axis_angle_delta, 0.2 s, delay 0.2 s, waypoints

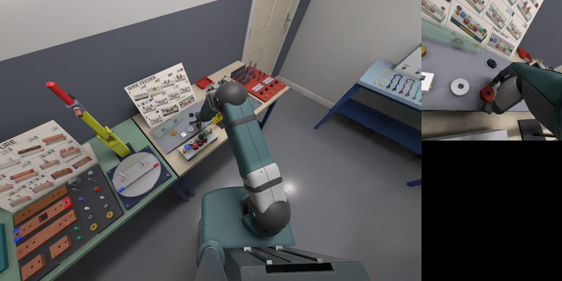R 641 240 33, -3 10 -99, 97 22 -1, 29, tips 15 16 124, 15 77 125, 6 44 74. Base. Head -2 57. Camera 10 171 804, 54 -1 -84, -3 -100 0

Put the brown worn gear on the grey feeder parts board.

position: 0.0 0.0 2.0; gripper: 2.9; thumb: 0.0 0.0 0.0; index: 0.0 0.0 0.0; middle: 0.0 0.0 -0.1
base: 0.0 0.0 0.0
